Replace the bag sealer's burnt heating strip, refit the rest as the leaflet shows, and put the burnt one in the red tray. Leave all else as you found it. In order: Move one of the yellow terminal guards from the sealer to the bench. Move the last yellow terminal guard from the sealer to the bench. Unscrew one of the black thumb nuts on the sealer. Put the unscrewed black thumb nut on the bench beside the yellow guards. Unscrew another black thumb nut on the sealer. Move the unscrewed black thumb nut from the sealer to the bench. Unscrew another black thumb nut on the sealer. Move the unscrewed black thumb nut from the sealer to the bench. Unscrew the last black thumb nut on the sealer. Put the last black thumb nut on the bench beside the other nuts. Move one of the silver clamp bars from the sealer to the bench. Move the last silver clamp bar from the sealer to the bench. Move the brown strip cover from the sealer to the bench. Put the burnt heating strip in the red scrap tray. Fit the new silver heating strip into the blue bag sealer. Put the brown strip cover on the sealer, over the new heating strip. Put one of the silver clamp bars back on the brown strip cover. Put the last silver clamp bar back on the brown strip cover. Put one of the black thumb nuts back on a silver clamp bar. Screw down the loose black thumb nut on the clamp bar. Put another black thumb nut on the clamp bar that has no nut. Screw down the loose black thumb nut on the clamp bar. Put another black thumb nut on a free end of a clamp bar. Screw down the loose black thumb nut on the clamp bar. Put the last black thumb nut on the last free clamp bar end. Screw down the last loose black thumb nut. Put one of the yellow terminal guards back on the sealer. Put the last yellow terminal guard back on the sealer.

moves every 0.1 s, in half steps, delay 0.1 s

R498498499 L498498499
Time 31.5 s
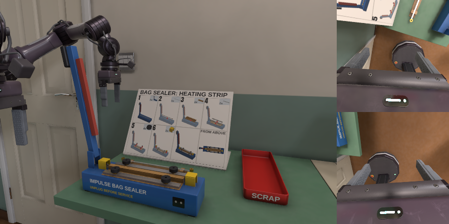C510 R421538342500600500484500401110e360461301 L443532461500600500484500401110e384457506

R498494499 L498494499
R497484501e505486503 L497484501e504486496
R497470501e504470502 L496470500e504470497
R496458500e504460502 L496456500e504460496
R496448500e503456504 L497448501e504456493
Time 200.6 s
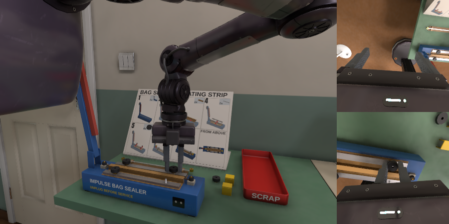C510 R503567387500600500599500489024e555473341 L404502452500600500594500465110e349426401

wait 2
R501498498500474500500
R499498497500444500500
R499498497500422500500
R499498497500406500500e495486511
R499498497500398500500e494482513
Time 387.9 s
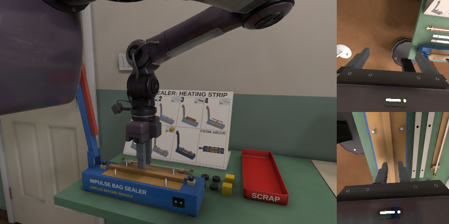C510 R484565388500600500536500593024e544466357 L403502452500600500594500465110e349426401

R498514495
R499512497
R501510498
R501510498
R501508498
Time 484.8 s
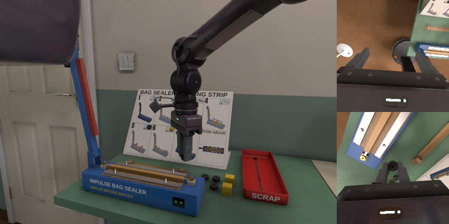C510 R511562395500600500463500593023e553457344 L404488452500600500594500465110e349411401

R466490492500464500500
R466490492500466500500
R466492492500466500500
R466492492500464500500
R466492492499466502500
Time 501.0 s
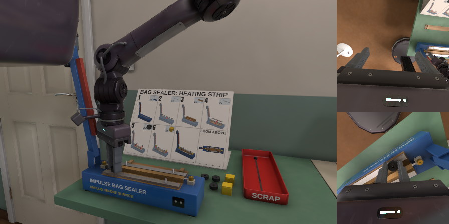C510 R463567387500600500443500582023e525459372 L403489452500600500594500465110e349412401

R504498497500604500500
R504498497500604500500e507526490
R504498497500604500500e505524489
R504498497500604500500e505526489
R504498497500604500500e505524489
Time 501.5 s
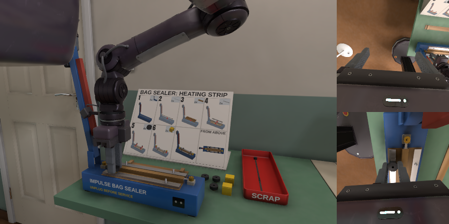C510 R463567387500600500539500592023e528468369 L403488452500600500594500465110e349411401

R504498497500604500500e501506498
R503498495500600500500e498500499
R502498496500584500500e500510496
R502498496498564499500e500514496
R502498496500538500500
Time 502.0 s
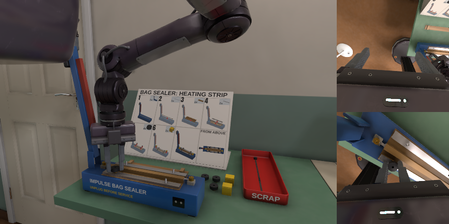C510 R463567387500600500597500523023e529471367 L403488452500600500594500465110e349411401

R502498496500512500500
hold
hold
R502498496500498500515
R502498496500500500509
hold
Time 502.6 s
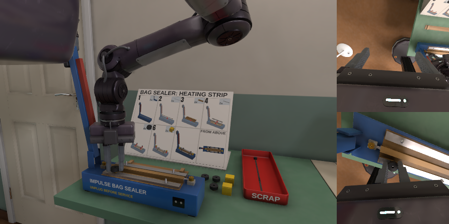C510 R463567387500600500600500507023e529473367 L403488452500600500594500465110e349411401

hold
hold
hold
R501498498500484500500
R501498498500460500500
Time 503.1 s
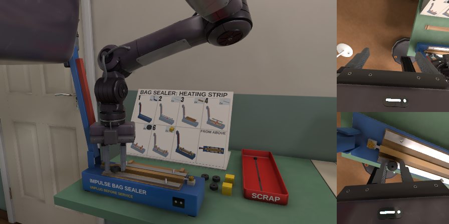C510 R464567387500600500600500507032e529473367 L404488452500600500594500465110e349411401

R499498497500434500500
R499498497500412500500e494474513
R501500498500400500500e493470514
R501498498500398500500e494472513
R502498496500396500500e492472512
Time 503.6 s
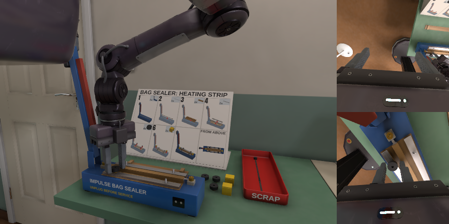C510 R463567387500600500566500575032e528467369 L403489452500600500594500465110e349411401

R501498498500396500500e492470512
R501500498500396500500e489470513
R502500496500398500500e488470512
R502498496500398500500e486470511
R501498498500398500500e486470511
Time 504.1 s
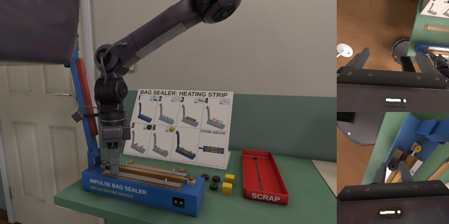C510 R463567387500600500473500596032e525459373 L403488452500600500594500465110e349411401

R501498498500396500500e483468512
R501498498499396502500e484468510
R499498497499396502500e482468509
R502498496502396501500e486478506
R502498496502408501500e495494502
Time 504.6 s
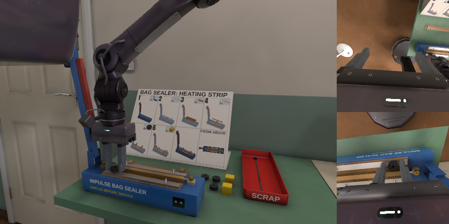C510 R463567387500600499407500538032e520450376 L403488452500600500594500465110e349411401

R501498498500424500500e497500501
R501498498500448500500e500504500
R501498498500478500500
R502500496
hold
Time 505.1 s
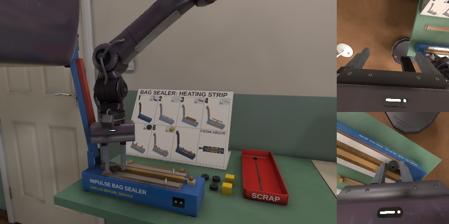C510 R463567387500600500402500479032e519449376 L403488452500600500594500465110e349412401

hold
R501498498500500500496
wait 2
R501500498502500501496
hold
R502500496500500500496
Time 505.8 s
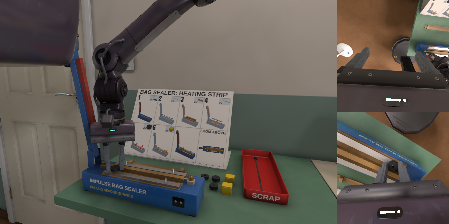C510 R463567387500600500402500479024e519449376 L403488452500600500594500465110e349412401

hold
hold
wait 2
R502500496500528500500
R502500496500556500500
R501500498500578500506
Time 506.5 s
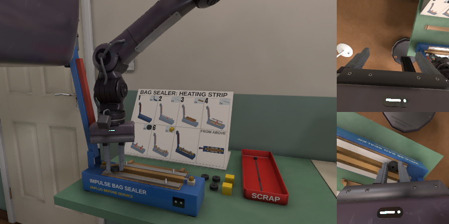C510 R463567387500600500400500494023e520450375 L403488452500600500594500465110e349412401

R503500499500596500500
R503500499500604500500e513528491
R503500499500604500500
R503500499501602498500
R503498499501602498500
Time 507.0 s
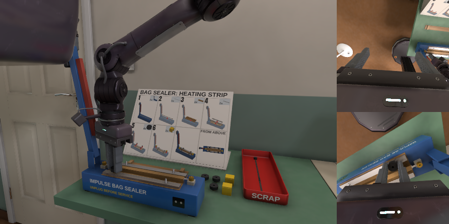C510 R463567387500600500435500576023e525458373 L403488452500600500594500465110e349411401

R504498497500604500500
R504498497500604500506e510526489
R504500497500604500500e507522490
R504500496500604500500e508524488
R504498496500602500500
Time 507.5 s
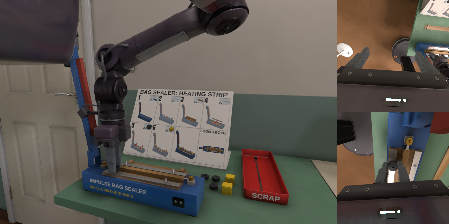C510 R463567387500600500519500598023e528467369 L403488452500600500594500465110e349411401

R504498496500602500500e504522491
R504498496498604499500e500502500
R504498496498600499500e498502499
R503498495500584500500e502512496
R503498495500566500500e503514495
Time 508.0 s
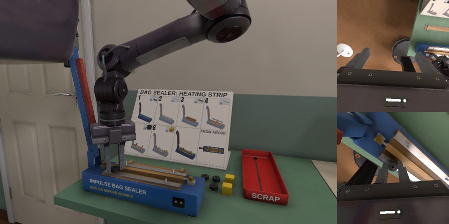C510 R463567388500600500595500530023e529471367 L403488452500600500594500465110e349411401

R503498495498536499500
R503498495498510499500
hold
R503498495500500500500
hold
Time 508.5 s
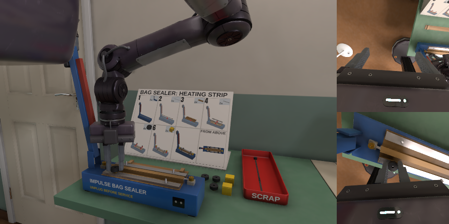C510 R463567387500600500600500507023e529473367 L403488452500600500594500465110e349411401

R502498496
hold
hold
hold
R501498498500500500500
hold
hold
hold
R501498498500500500514
R501498498500500500509
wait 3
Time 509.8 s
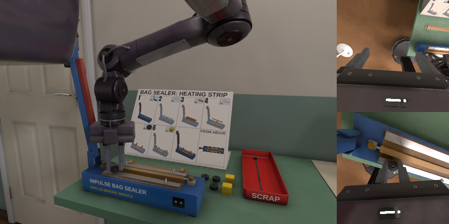C510 R463567387500600500600500506025e529473367 L403488452500600500594500465110e349411401

hold
hold
R500500496500480500500
R503500495500454500500
R503498495500430500500
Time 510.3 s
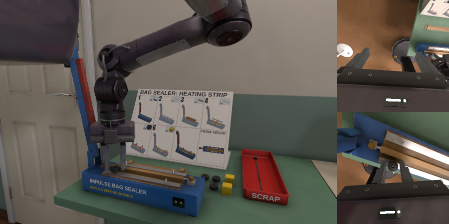C510 R463567388500600500600500508032e529473367 L403488452500600500594500465110e349411401

R502498496500410500500e495476511
R500500496500400500500e491472513
R500500496500398500500e491472513
R501498498500398500500e491472513
R501498498500396500500e489472513
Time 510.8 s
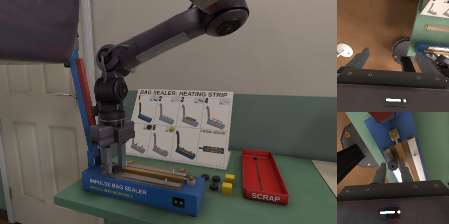C510 R463567387500600500565500576032e528466370 L403488452500600500594500465110e349411401

R502498496500396500500e490472511
R502500496500396500500e488470512
R499500497500398500500e485470513
R499498497500398500500e486472511
R499498497500396500500e483470512
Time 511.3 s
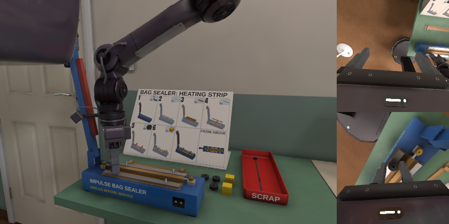C510 R463567387500600500461500592032e524458373 L404488452500600500594500465110e349411401

R502500496500396500500e483468512
R502498496499398502500e482468509
R501498498499398502500e485470508
R501498498502408501500e495492502 Le506498505
R501500498502424501500e497498501
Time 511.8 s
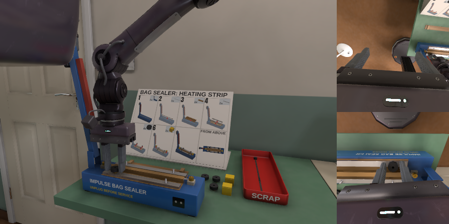C510 R463567387500600499401500517032e519450376 L403488452500600500594500465110e349411401

R503502495500452500500
R501496498500480500500
hold
hold
R501500498
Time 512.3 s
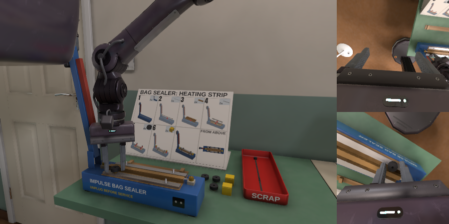C510 R463567387500600500402500478032e518449376 L403488452500600500594500465110e349411401

R502500501
R502500501500500500496
hold
hold
R501498498
hold
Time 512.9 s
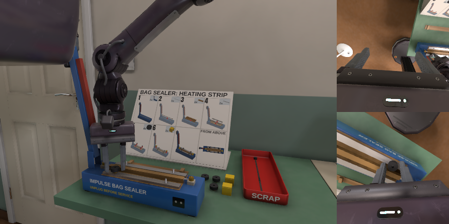C510 R463567387500600499402500478032e518449376 L403488452500600500594500465110e349411401

R501498498502500501496
hold
R501500498500500500496
hold
hold
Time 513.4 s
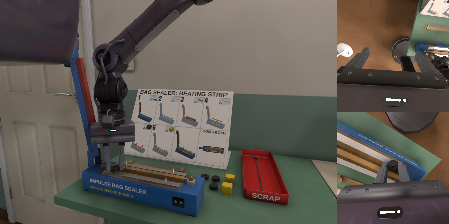C510 R463567387500600500402500478024e518449376 L403488452500600500594500465110e349411401

hold
hold
R501500498500528500500
R501500498500558500500
R502500496500578500506
R500500496500594500500
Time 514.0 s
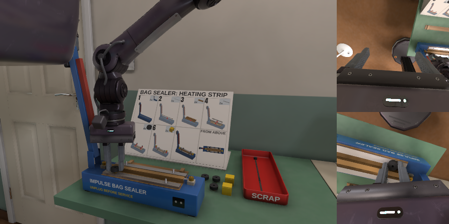C510 R463567388500600500400500508023e520451376 L403489452500600500594500465110e349412401

R500500496500602500500e516532490
R500500496500604500500e513528491
R500500496500604500500e514530489
R499500497500602500506e514532489
R499500497500602500500e512532488
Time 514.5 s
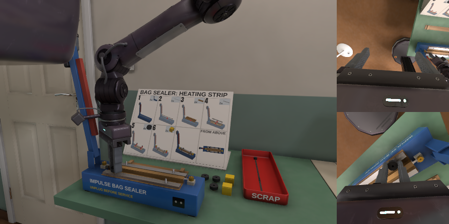C510 R463567388500600500451500587023e525459373 L403488452500600500594500465110e349411401

R499500497500604500500e511532487
R498500499500604500500e508528488
R498500499500604500500e508528488
R498500499502604501500e508528488
R498500499502604501500e508526488
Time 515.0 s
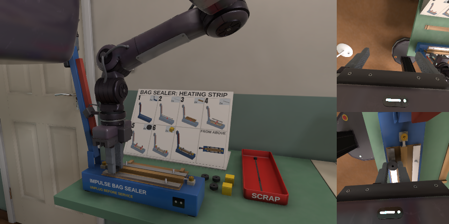C510 R464567387500600500548500588023e528468369 L404488452500600500594500465110e349411401

R499500502500602500500e502508496
R499500502500600500500e500502500
R499500502502586501500e503510495
R499500502502566501500e504514493
R501500503502536501500
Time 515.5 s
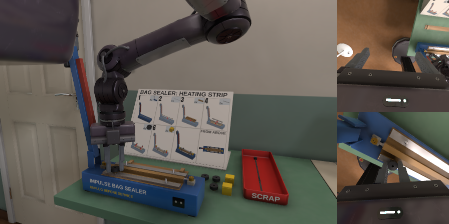C510 R463567387500600499597500524023e529472367 L403488452500600500594500465110e349411401

hold
R501500503502502501500
hold
hold
R501500498500500500500
hold
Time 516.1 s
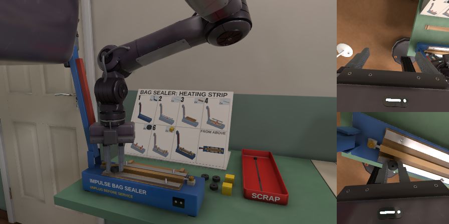C510 R463567387500600499600500507023e529473367 L403488452500600500594500465110e349411401

hold
hold
R501498498500500500500
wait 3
R501498498500500500515
R501498498500500500509
hold
hold
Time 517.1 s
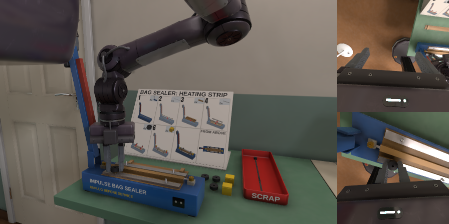C510 R463567387500600499600500506023e529473367 L403488452500600500594500465110e349411401

hold
hold
hold
R501500498502482501500
R502500501502454501500
R502498501502430501500
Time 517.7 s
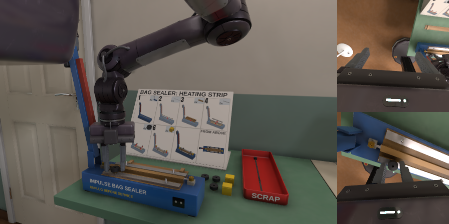C510 R463567387500600499600500508032e529472367 L403488452500600500594500465110e349411401

R500498500500410500500e494476513
R499500497500400500500e490470515
R501498498500398500500e491470513
R502498496500398500500e492472512
R502498496500396500500e489470513
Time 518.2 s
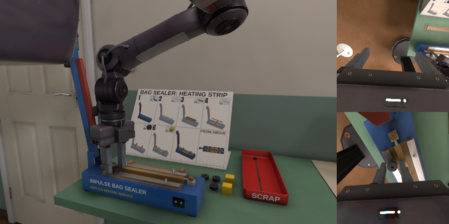C510 R463567388500600500564500576032e527466370 L403488452500600500594500465110e349411401

R501498498500396500500e488470512
R501498498500398500500e488472512
R499500497500398500500e485470513
R499498497502396501500e486468511
R500498500502396501500e484468510
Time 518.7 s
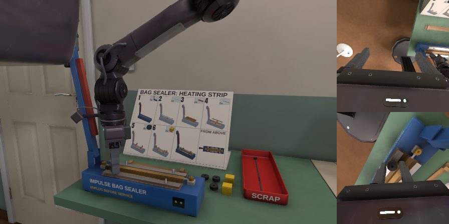C510 R463567388500600500461501592032e523458373 L403489452500600500594500465110e349411401

R502500496500398500500e481470511
R501498498500398500500e479468510
R501498498500398500500e488480505
R501498498500408500500e497494501
R501498498500424500500e500500500
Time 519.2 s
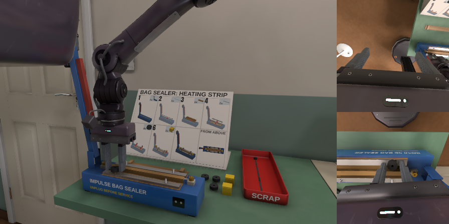C510 R463567388500600500404500527032e519450376 L403488452500600500594500465110e349412401

R502500496500452500500e503504499
R501498498500482500500
hold
R501498498
hold
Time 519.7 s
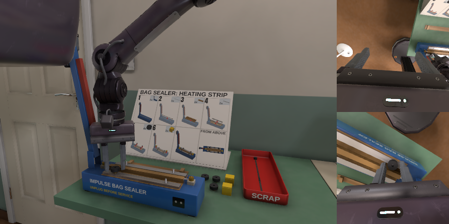C510 R463567388500600500402500479032e519450376 L404488452500600500594500465110e349412401

R502500496
R501502494500500500496
hold
hold
hold
hold
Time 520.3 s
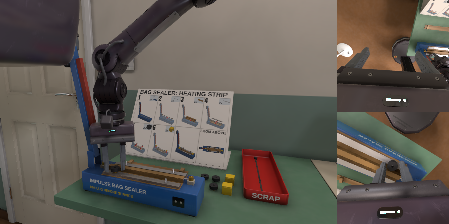C510 R463567387500600500402500479030e519450376 L403488452500600500594500465110e349412401

R501498498500500500496
hold
R501498498502500501496
hold
hold
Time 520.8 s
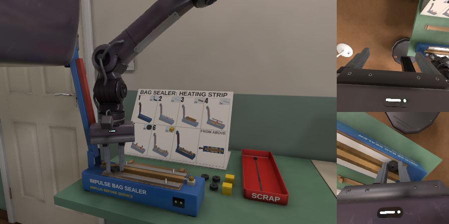C510 R463567387500600500402500479024e519450376 L403488452500600500594500465110e349412401

hold
hold
R501498498500526500500
R501498498500556500500
R502500496499580502500
R500500496500594500496e518528491
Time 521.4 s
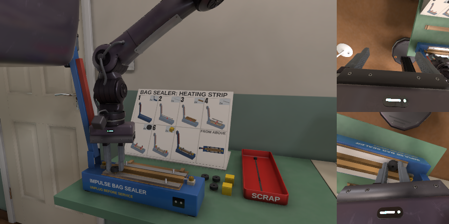C510 R463567388500600500400500508023e520452375 L403488452500600500594500465110e349412401

R500500496500600500500e513528491
R500500496500602500500e514532489
R500500496500604500500e515536487
R499500497500604500500e514532489
R499500497500604500500e512530488
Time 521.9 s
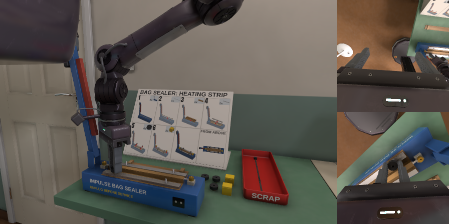C510 R463567388500600500452500588023e525461372 L403488452500600500594500465110e349411401

R499500497500602500500e511530487
R499500497500604500500e508528488
R499500497502604501500e508528488
R498500499502602501500e508528488
R498500499500602500500e505522489
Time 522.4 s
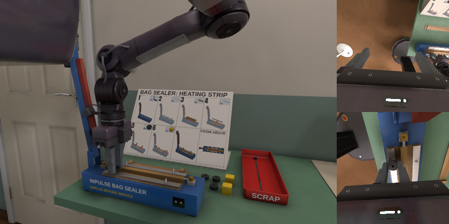C510 R464567387500600500548500588023e528468369 L403489452500600500594500465110e349412401

R498500499500604500500e501504498
R498500499502600501500e501504498
R500500500502586501500e504514493
R500500500500566500500
R500500500500536500500
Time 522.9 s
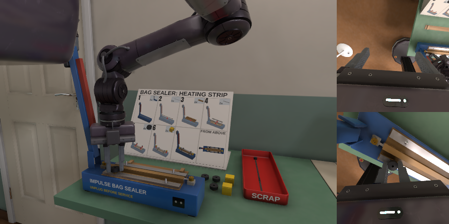C510 R463567387500600500598500517023e529472367 L403488452500600500594500465110e349411401

R500500500502512501500
hold
hold
R500500500502498501514
R500500500502498501509
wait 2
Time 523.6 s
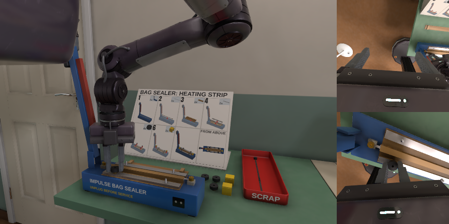C510 R463567387500600500600500507023e529474366 L403488452500600500594500465110e349411401

hold
R501498498500500500500
hold
hold
R502498496500484500500
R502500496500460500500
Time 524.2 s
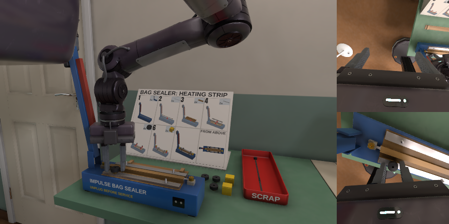C510 R463567387500600500600500507032e529474366 L403488452500600500594500465110e349411401

R499500497500434500500
R499498497500412500500e494474513
R500498500500400500500e493468514
R501498498500398500500e491470513
R501498498500398500500e491472513
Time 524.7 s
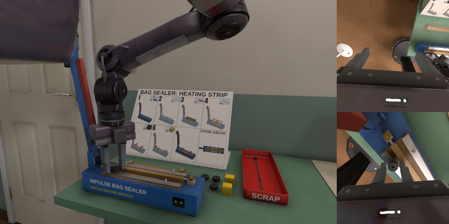C510 R463567388500600500573500568032e528468369 L403488452500600500594500465110e349411401

R501498498500396500500e491472513
R502498496500396500500e490474511
R501498498500396500500e488470512
R501500498502396501500e488468512
R501500498500398500500e485468513
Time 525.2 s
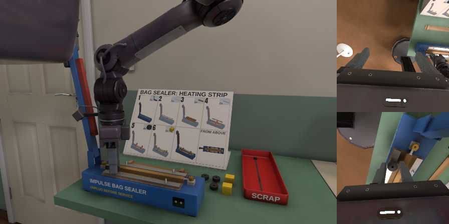C510 R463567388500600500482500598032e525460373 L404488452500600500594500465110e349411401

R501498498500398500500e483466512
R501498498500396500500
R501498498500396500500
R502498496500398500500
R501498498499406502500e494490504
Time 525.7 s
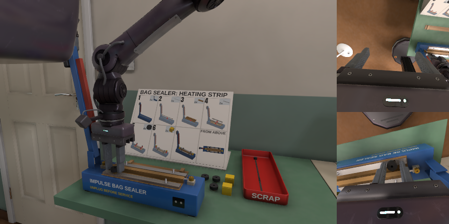C510 R463567388500600500412500547032e520452376 L403488452500600500594500465110e349411401

R501498498499422502500e497498501
R502500496500450500500
R502500496502478501500
hold
hold
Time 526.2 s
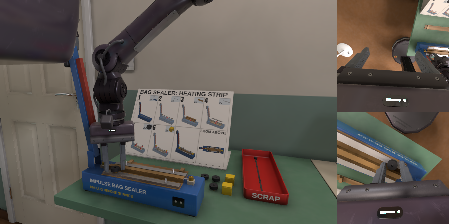C510 R463567388500600500402500479032e518449376 L403488452500600500594500465110e349411401

hold
R502498496
R503496495500500500496
hold
hold
hold
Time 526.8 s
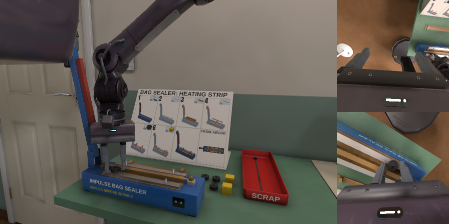C510 R463567387500600500402500478032e519449376 L403488452500600500594500465110e349411401

hold
R501500498500502500496
hold
R501500498500500500496
hold
